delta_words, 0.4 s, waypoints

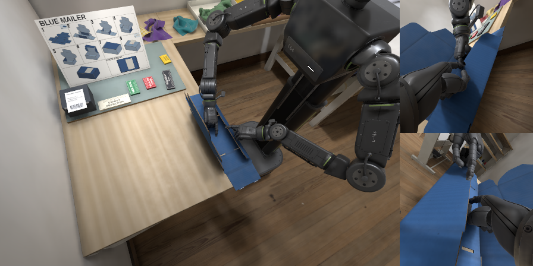R 130 814 490, -3 99 -11, 23 -10 -97, 0, tips 27 65 80, 25 94 101, 4 34 53, -9 32 50, -19 31 46. L 248 783 427, -28 96 8, 92 29 -28, 0, tips 28 -66 79, 26 -102 97, 5 -34 54, -8 -32 49, -18 -31 46. Base. Camera 1597, 8 87 48, 100 -9 0

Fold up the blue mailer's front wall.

R down 10 away 3 tipaway 3 tipleft 1t500500500i498474505m500501500r500499501l500500501 L down 5 near 4 tipaway 0t500500500i492527509m500500500r500500500l500500501 B500500500
